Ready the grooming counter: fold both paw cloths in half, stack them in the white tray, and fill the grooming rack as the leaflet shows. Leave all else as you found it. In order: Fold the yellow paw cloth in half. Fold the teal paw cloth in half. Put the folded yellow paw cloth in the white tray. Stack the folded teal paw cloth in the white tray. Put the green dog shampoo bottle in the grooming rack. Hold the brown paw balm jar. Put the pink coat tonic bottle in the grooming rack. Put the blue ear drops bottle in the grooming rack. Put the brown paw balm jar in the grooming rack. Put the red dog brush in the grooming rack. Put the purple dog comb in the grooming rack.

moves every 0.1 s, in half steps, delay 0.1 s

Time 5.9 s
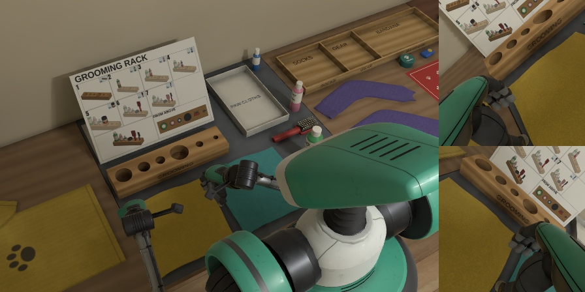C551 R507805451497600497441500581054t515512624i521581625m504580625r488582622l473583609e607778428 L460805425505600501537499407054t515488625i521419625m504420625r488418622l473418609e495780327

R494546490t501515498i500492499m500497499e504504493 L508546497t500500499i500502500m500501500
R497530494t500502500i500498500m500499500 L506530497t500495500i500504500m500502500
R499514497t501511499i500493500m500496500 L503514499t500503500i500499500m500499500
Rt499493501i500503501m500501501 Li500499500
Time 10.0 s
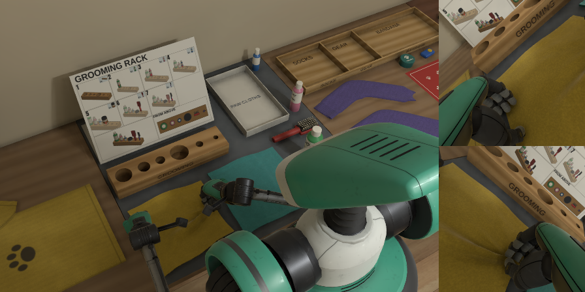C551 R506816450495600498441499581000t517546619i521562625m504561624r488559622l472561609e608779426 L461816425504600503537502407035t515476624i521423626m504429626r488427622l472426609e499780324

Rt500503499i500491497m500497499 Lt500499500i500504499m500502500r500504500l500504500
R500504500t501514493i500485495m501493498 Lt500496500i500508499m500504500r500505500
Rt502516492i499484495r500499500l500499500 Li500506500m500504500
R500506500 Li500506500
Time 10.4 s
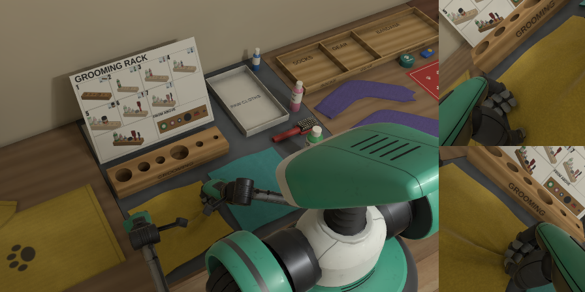C551 R506816450495600498441498581000t517546619i521561625m504559624r488558622l472560609e608779426 L461816425504600503537502407035t515478625i521428626m504429626r488431622l472429609e499780324

Rt501515493m500494498r500498500l500498500 Lt501489498i500505499m500504499r500504500l500504500
Rt501513494i500486495 Lt502475493i500512497m500508497l500505500
Rt502518491i500483493m500493497r500498500l500498500 L500506500t504464486i499517494m500512496r500504500
Rt502519490i500482493m500492497 Lt505462480i499521492m500514495l500503500
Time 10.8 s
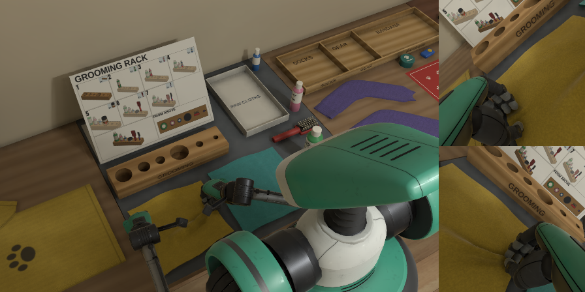C551 R506816450495600499441498581000t517546620i521560625m504558624r488556622l472558609e608779426 L461816425504600503537502407013t516463622i521436624m504434624r488435622l472433609e499780324

Lt503477488i499515495r500503500l500503500
R502504496t501518491r500499500 L501502498t502482491i500514496m500507499r500503500l500503500
Rt501517492i499483494m501494498l500499500 L500504500t502485494i500512497r500504500l500503500
R501506498t501516493r500499500 Lt501490496i500511497m500504500r500504500l500504500
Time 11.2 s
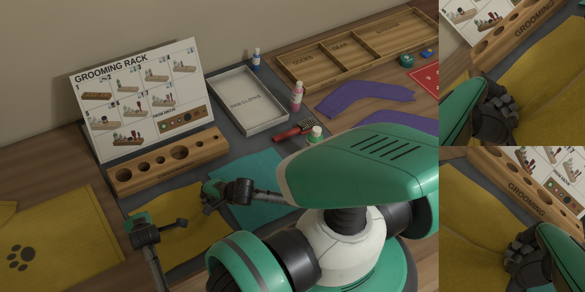C551 R506816450495600499441498581000t518546620i522560625m504557624r488555622l472557609e608779426 L461816425504600503537502407000t517454619i521439624m504441623r488439622l472437609e499780324

Rt501515493i498484494r500499500 Lt500495499i500508498m500503500r500504500l500504500
Rt500513494i498484495m500494498r500498500l501499500 Lt499500501i500506499m500502501r500503500
Rt501520490i498481493m500492497 Lt500497499i500507498m500503500r500502500l501502500
Rt503529482i498475489m500489495 Lt500495498i500508498r500502500l501502500
Rt504531481i498474488m501489495l500499500 Lt501487494i499511496m500505498
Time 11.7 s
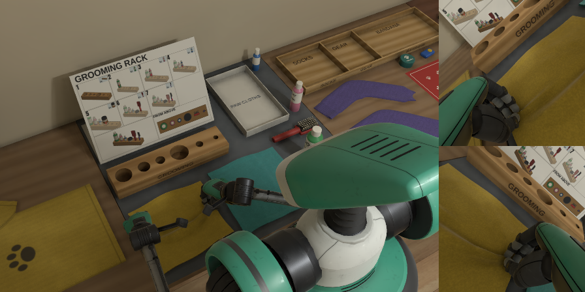C551 R506816450495600499441498581000t517546621i521560626m504557624r488553622l473555609e608779426 L461816425504600504537502407000t516456621i521440624m504442624r488444622l472441609e499780324

Rt503531480m501488495r500499500l500498500 Lt503474486i499518493m501509497l500501500
Lt504470482i499521491m501510496
R501504498t503530480i496473488r500499500 Lt504470481i499522490m501511495r500501500l500501500
Rr500499500l500499500 L501506498t504470481i498523490r500502500l500502500
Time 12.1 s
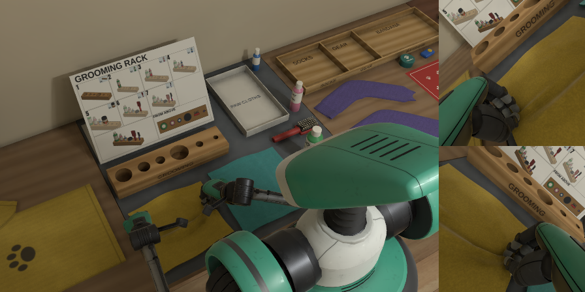C551 R506816450495600499441498581000t518548620i523560626m504555625r488552622l473554609e608779426 L461816425504600504537502407000t517454621i522441625m504443624r488445622l473443609e499780324

Ri497472487m501488494 Lt504470481m500512495
Rt504531480i497472487r500499500l500499500
Rt504531480 Li497523490r500501500l500501500
Lt505469480r500501500l500501500
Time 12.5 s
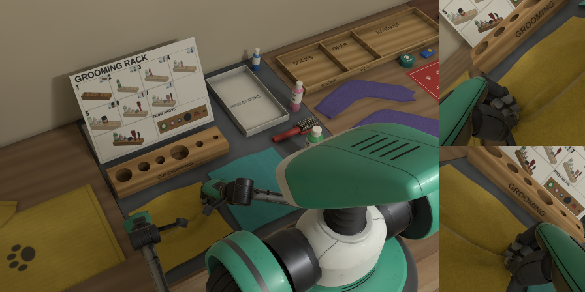C551 R506816450495600498441498581000t517548621i521560626m503555624r488551622l473552609e608779426 L461816425504600504537502407000t516454621i522442625m503444624r488447622l473445609e499780324

Rr500499500l500499500 Lm502512495
Li497523489r500501500l500501500
Lm501513495
Ri498471487
Lr500501500
Li495523489l500501500
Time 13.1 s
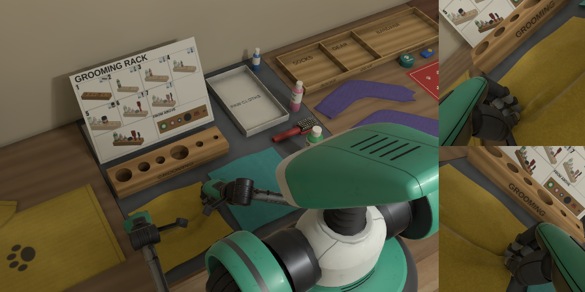C551 R506816450495600498441498581000t517548621i521560626m503555624r488550622l472552609e608779426 L461816425504600504537502407000t517453621i524442625m503444625r488448622l472446609e499780324

Rt504531479 Lt504468479
Rm502488494
hold
Li496524489
hold
hold
Lm502512494r500501500
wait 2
R502502501r500499500 L497504496
R502498501 L497498496
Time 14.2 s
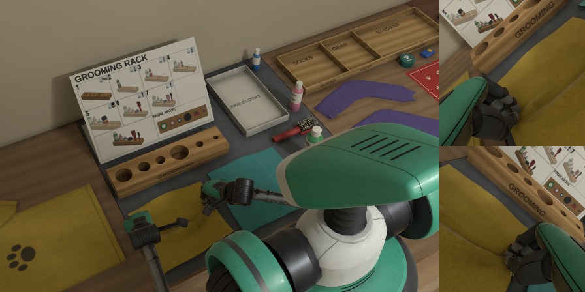C551 R506816450495600498441498581000t517550620i521560627m502554624r488550622l472552609e608779426 L461816426504600504537502407000t516453621i522442625m503445624r488450622l472447609e499780324

R502492501 L497492496
R502484501 L499484497
R500476500 L498476499l500501500
R500468500 L499468502
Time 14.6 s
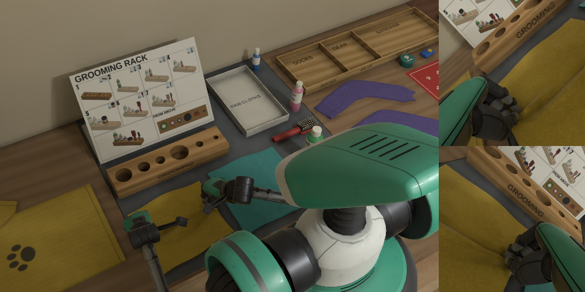C551 R506814450496600498441499581000t517550620i521559627m502554625r488549622l472552609e608779426 L461814425504600503537501407000t516453621i522442625m503445624r488450622l472447609e499780324

R499462502 L498462504
R498460504 L498460504
R495456504 L497456505
R497456505 L495456506
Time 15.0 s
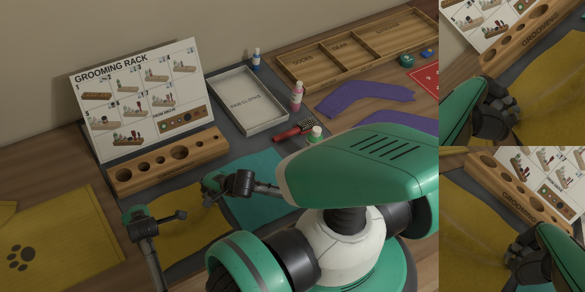C551 R506806450495600498441499581000t517550620i521559627m502554625r488549622l472552609e606779427 L461807425504600503537501407000t516453621i522442625m503445624r488450622l472448609e497780325

R494454508e488486528 L494454508
R494456512e488478541 L494456511
R492458516 L493456514
R491458518 L491458518
